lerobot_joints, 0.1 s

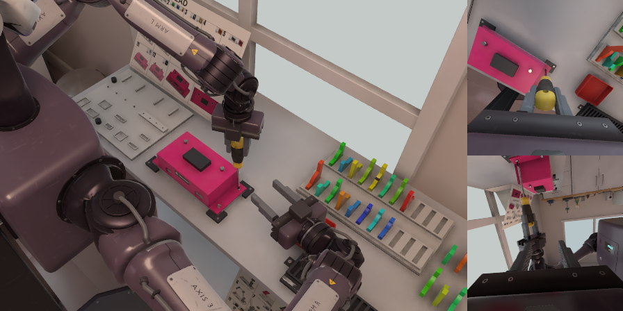R joints 86 100 -116 110 -9 70 54, 374 -269 237, 14 99 -6, -99 14 4, 50. L joints 123 -13 -123 83 -52 36 37, 450 -113 188, 0 0 -100, 46 -89 0, 31. Torso joints 820. Base. Camera -76 -599 1038, 46 44 -77, 69 -73 0
{"right_j1.pos": 85.8, "right_j2.pos": 99.8, "right_j3.pos": -115.6, "right_j4.pos": 110.2, "right_j5.pos": -9.4, "right_j6.pos": 69.9, "right_j7.pos": 53.7, "right_grip.pos": 46, "left_j1.pos": 122.9, "left_j2.pos": -13.4, "left_j3.pos": -123.4, "left_j4.pos": 82.6, "left_j5.pos": -51.6, "left_j6.pos": 36.4, "left_j7.pos": 36.5, "left_grip.pos": 28, "t1.pos": 819.9, "forward.pos": 0.0, "left.pos": 0.0, "turn_left.pos": 0.0}

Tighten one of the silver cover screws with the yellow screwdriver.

{"right_j1.pos": 85.8, "right_j2.pos": 99.9, "right_j3.pos": -115.5, "right_j4.pos": 110.3, "right_j5.pos": -9.6, "right_j6.pos": 69.8, "right_j7.pos": 53.7, "right_grip.pos": 46, "left_j1.pos": 122.8, "left_j2.pos": -13.3, "left_j3.pos": -123.3, "left_j4.pos": 82.3, "left_j5.pos": -52.1, "left_j6.pos": 36.6, "left_j7.pos": 8.0, "left_grip.pos": 0, "t1.pos": 819.1, "forward.pos": 0.0, "left.pos": 0.0, "turn_left.pos": 0.0}
